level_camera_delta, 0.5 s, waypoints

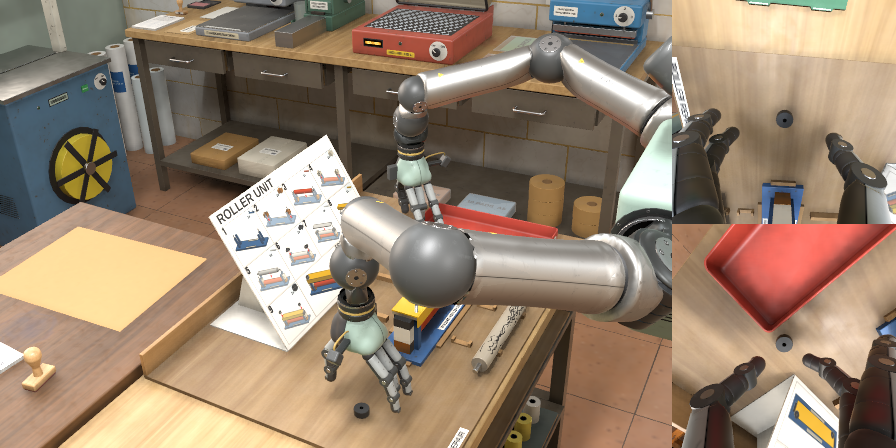R 128 882 1607, 0 100 0, 40 0 -92, 42, tips 0 -31 145, 23 99 132, 0 29 146, -23 98 133. L -6 882 1023, 0 100 0, -86 0 51, 101, tips 0 59 148, 23 -77 144, 0 -60 149, -23 -75 144. Base. Camera 1825, -3 49 87, 100 5 0

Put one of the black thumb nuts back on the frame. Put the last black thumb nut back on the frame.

R500500500t500500500i500504496m500500500r500505496 L500500500500500500525t500517497i500474485m500486498r500473485 B500500500
